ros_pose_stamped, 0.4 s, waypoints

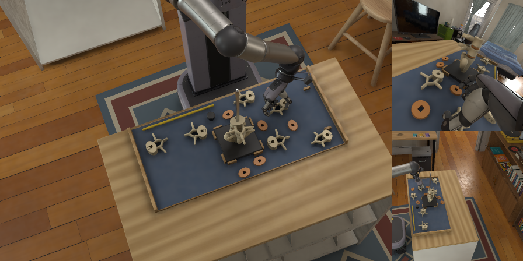R 441 42 848, 45 4 -89, 10 -99 1, 38, tips 13 5 96, 12 74 97, 5 37 62, -9 34 55. Base. Camera 1181 -386 2475, -43 8 -90, 33 94 -7
pose: {position: {x: 0.4414, y: 0.0423, z: 0.8482}, orientation: {x: -0.971, y: -0.051, z: -0.233, w: 0.009}}
gripper: {position: 0.0379}
thumb: {thumb_x: 0.0125, thumb_y: 0.0048, thumb_z: 0.0955}
index: {index_x: 0.0123, index_y: 0.0740, index_z: 0.0966}
middle: {middle_x: 0.0052, middle_y: 0.0368, middle_z: 0.0621}
ring: {ring_x: -0.0088, ring_y: 0.0335, ring_z: 0.0551}
base: {forward: 0.0000, left: 0.0000, turn_left: 0.000}

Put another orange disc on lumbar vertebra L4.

pose: {position: {x: 0.4706, y: 0.0795, z: 0.8274}, orientation: {x: -0.970, y: -0.064, z: -0.233, w: 0.012}}
gripper: {position: 0.0383}
thumb: {thumb_x: 0.0124, thumb_y: 0.0046, thumb_z: 0.0955}
index: {index_x: 0.0123, index_y: 0.0744, index_z: 0.0967}
middle: {middle_x: 0.0052, middle_y: 0.0368, middle_z: 0.0624}
ring: {ring_x: -0.0088, ring_y: 0.0336, ring_z: 0.0548}
base: {forward: -0.0001, left: 0.0001, turn_left: 0.000}
